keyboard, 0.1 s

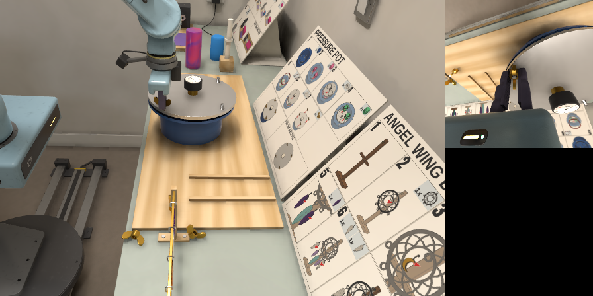R -108 416 721, 0 100 1, -5 -1 100, 14. Base. Camera 549, 5 60 79, 100 -8 0

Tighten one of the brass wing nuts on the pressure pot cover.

> e4 x14
